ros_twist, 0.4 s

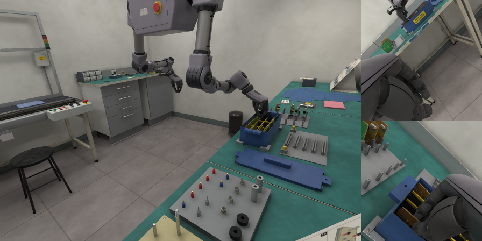R 297 -372 81, -3 -9 -100, 15 -98 8, 0, tips 15 39 124, 21 54 126, 5 53 125, -12 43 56, -28 40 51. L 408 324 121, 5 -9 -99, 10 99 -9, 8, tips 15 -35 124, 21 -58 125, 5 -58 125, -11 -40 66, -27 -38 59. Base. Camera -670 -659 427, 69 62 -36, 65 -76 -6

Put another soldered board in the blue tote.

right_twist: {linear: {x: 0.000, y: 0.002, z: 0.000}, angular: {x: 0.00, y: 0.00, z: 0.00}}
right_gripper: {position: 0.010}
right_thumb: {thumb_x: 0.000, thumb_y: -0.015, thumb_z: 0.000}
right_index: {index_x: 0.003, index_y: 0.015, index_z: -0.003}
right_middle: {middle_x: 0.000, middle_y: 0.014, middle_z: 0.001}
right_ring: {ring_x: 0.000, ring_y: -0.008, ring_z: 0.015}
right_little: {little_x: -0.001, little_y: -0.003, little_z: 0.010}
left_twist: {linear: {x: 0.000, y: 0.000, z: 0.000}, angular: {x: 0.00, y: 0.00, z: 0.00}}
left_gripper: {position: 0.008}
left_thumb: {thumb_x: 0.000, thumb_y: 0.000, thumb_z: 0.000}
left_index: {index_x: 0.000, index_y: 0.000, index_z: 0.000}
left_middle: {middle_x: 0.000, middle_y: 0.000, middle_z: 0.000}
left_ring: {ring_x: 0.000, ring_y: 0.000, ring_z: 0.000}
left_little: {little_x: 0.000, little_y: 0.000, little_z: 0.000}
cmd_vel: {linear: {x: 0.000, y: 0.000}, angular: {z: 0.000}}
